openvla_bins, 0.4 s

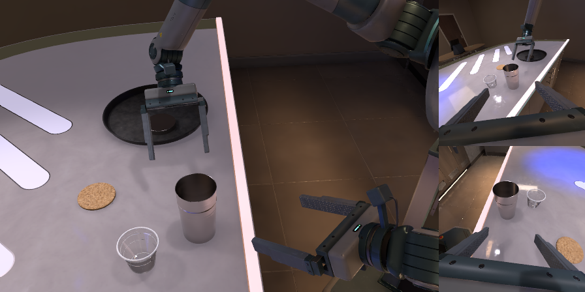R -102 15 1053, 13 99 -3, -99 13 1, 128. L 117 137 746, -64 -5 76, 69 -46 55, 128. Camera 790, -3 -78 -62

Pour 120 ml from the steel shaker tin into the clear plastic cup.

144 151 86 95 100 112 255 128 128 128 128 128 128 255
